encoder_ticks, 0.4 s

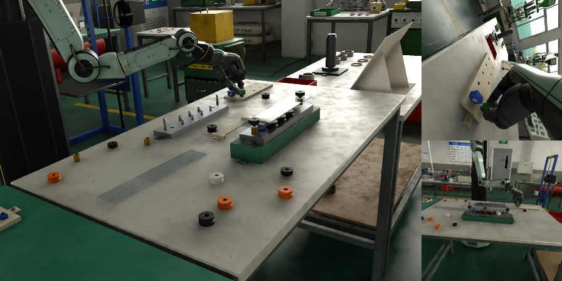R joints -55 13 91 5 -51 -48, 448 533 41, 53 12 -84, -4 99 11, 1, tips 19 41 148, 22 68 149, 8 54 76, -14 51 68. Torso joints 655. Base. Camera 1359 -638 435, -63 69 -37, 75 65 -6
1420,2194,3089,2101,1464,1507,1,19,41,148,22,68,149,8,54,76,-14,51,68,655,0,0,2048

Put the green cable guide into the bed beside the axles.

1422,2200,3125,2099,1421,1510,0,21,59,141,25,51,143,8,54,76,-14,52,67,655,0,0,2048
